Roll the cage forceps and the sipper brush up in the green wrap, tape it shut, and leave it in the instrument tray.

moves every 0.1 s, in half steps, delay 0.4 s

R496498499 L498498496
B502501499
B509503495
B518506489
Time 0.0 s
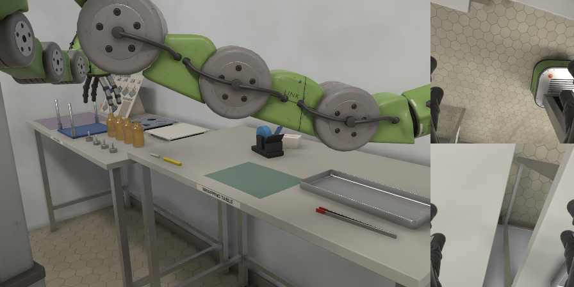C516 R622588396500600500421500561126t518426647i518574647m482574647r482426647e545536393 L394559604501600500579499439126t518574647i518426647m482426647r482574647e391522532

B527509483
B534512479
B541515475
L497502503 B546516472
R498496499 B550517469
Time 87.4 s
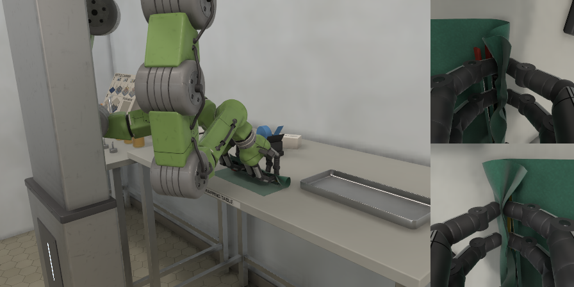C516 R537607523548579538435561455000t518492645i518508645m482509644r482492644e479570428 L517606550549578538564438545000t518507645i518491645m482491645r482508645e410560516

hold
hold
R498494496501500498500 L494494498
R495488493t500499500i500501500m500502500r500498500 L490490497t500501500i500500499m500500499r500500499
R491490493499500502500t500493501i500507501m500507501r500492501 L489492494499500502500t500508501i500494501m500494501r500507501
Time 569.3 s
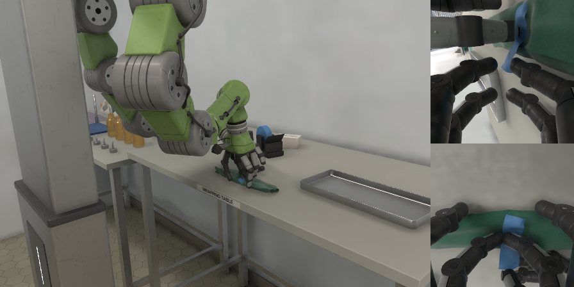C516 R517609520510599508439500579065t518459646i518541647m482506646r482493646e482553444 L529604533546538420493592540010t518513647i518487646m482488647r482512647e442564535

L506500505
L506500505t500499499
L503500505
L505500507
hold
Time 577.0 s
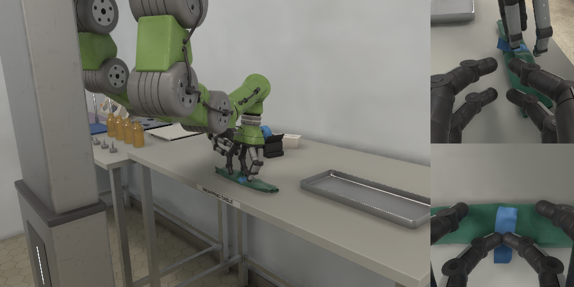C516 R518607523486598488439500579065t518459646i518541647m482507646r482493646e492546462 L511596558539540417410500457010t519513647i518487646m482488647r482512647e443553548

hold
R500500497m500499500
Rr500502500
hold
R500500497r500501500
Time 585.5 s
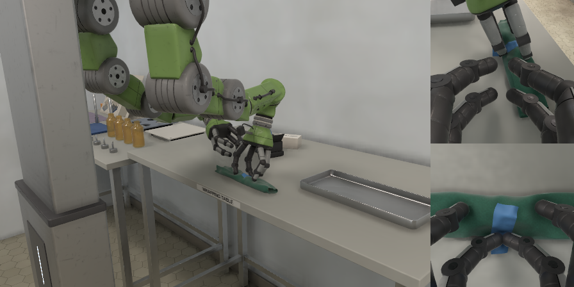C516 R522608527472593478439501579065t518459646i518541647m482507645r482494645e501541475 L511596558539540417410499457010t519513647i518487646m482488647r482512647e443553548

hold
hold
R501498498
hold
R500496497
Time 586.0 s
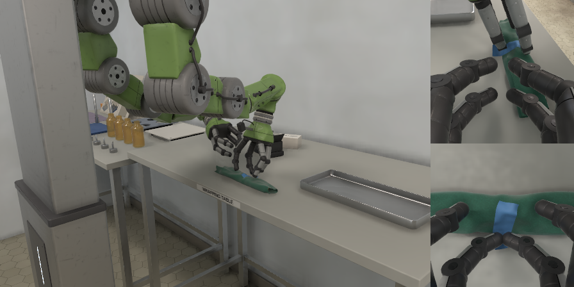C516 R522607527472594478439501579065t518459646i518541647m482507645r482494645e501540474 L511596558539540417410500457010t519513647i518487646m482488647r482512647e443553548

R498492496502500497500
R498488496504500495500
R498486496505500494500
R497488495505500494500
R497490495508500493500
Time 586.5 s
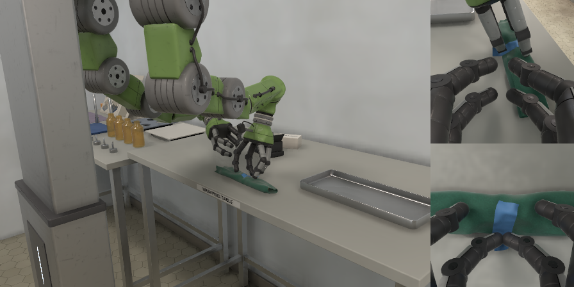C516 R523606527473594478439501579065t518459646i518541647m482507645r482494645e501540474 L511596558539540417410499457010t519513647i518487646m482488647r482512647e443553548

R495492493506500492500
R495494493506500492500
R492498494506500492500
R491500493506498492500
R488500493505498494500
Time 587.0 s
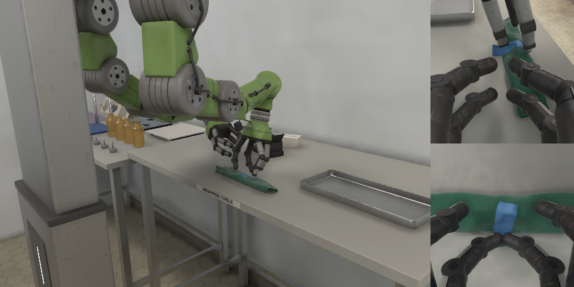C516 R522604527478596483439500579065t518459646i518541647m482507645r482494645e498541470 L511596558539540417410499457010t519513647i518487646m482488647r482512647e443553548

R486500492505500494500
R487500490505500494500
R487500490505500494500
R489500491504500495500
R489500491505500494500
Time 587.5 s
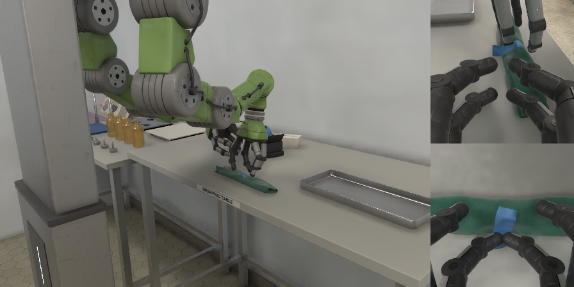C516 R520604526485598488439500579065t518459646i518541647m482507645r482494645e494544465 L511596558539540417410499457010t519513647i518487646m482488647r482512647e443553548

R490502490506500492500
R491504493
R494504495502500497500
R497504498
R500506497
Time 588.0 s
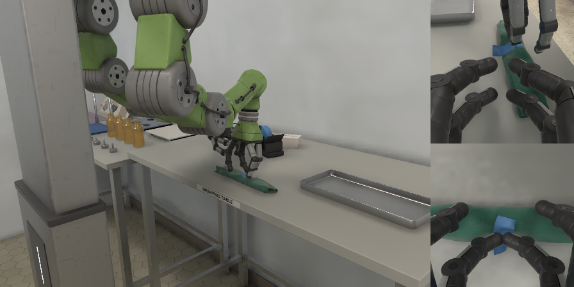C516 R518604524491599492439500579065t518459646i518541647m482507645r482494645e491546460 L511596558539540417410499457010t519513647i518487646m482488647r482512647e443553548

R500508497
R500508497503500500500
hold
R498502496
hold
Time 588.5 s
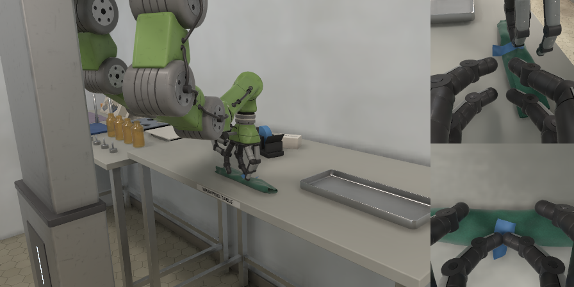C516 R517606523493600494439501579065t518459646i518541647m482507645r482494645e489548458 L511596558539540417410499457010t519513647i518487646m482488647r482512647e443553549

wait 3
R498500499
R498502499498502499500
R498502496
hold
hold
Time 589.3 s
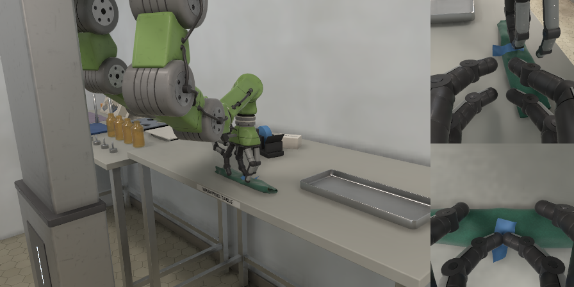C516 R517607523493600495439500579065t518459646i518541647m482507645r482494645e489549457 L511596558539540417410499457010t519513647i518487646m482488647r482512647e443553548

R497500498
hold
R497498498
R495498496
hold
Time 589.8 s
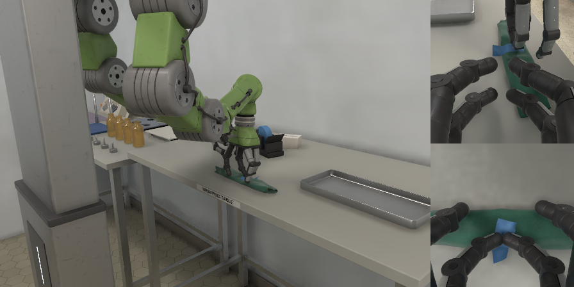C516 R516607523493600494439501580065t518459646i518541647m482507645r482494645e489549457 L511596558539540417410499457010t519513647i518487646m482488647r482512647e443553548

R497500495
R497498495
R495498493
R495498493
R495500493
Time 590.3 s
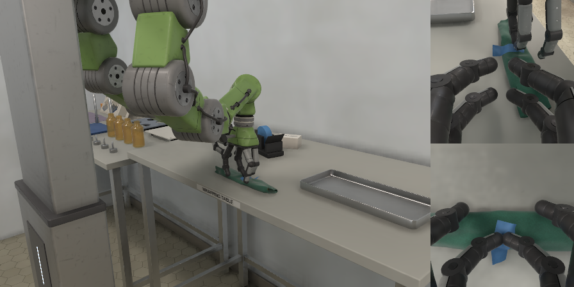C516 R516607523493600494439501580065t518459646i518541647m482507645r482494645e488549456 L511596558539540417410499457010t519513647i518487646m482488647r482512647e443553548

hold
R494500495
R494498495
hold
R498498496
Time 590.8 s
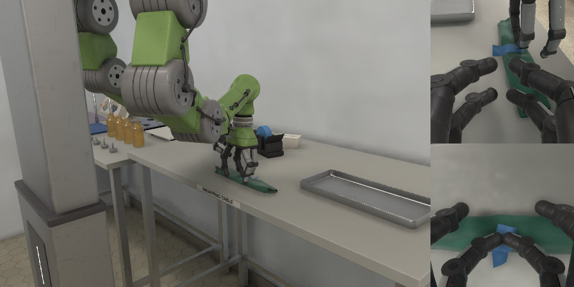C516 R515607522493600494439501580065t518459646i518541647m482507645r482494645e488549455 L511596558539540417410499457010t519513647i518487646m482488647r482512647e443553548

hold
hold
hold
R501494498
R501488498501500498500
